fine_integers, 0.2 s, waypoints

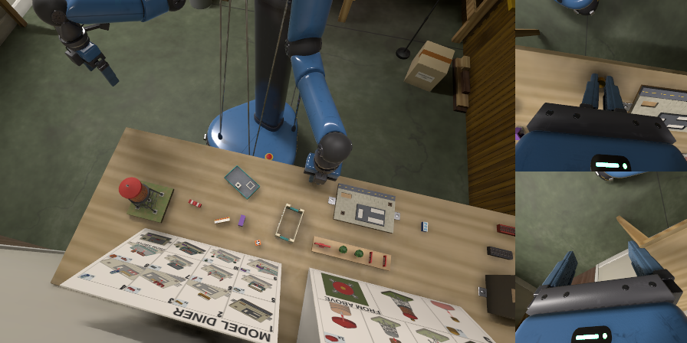R 434 -307 122, 0 0 -100, 0 100 0, 94. L 293 439 14, 0 0 -100, -35 94 0, 14. Base. Camera 629 448 808, -29 -20 -93, -58 81 0
43391,-30732,12172,5,-31413,3,9400,29281,43915,1439,5517,-30906,-72,1404,0,0,0

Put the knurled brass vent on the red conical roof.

43388,-30743,12170,0,-31412,7,9400,29675,43594,2013,5533,-30969,29,1016,-29,66,0
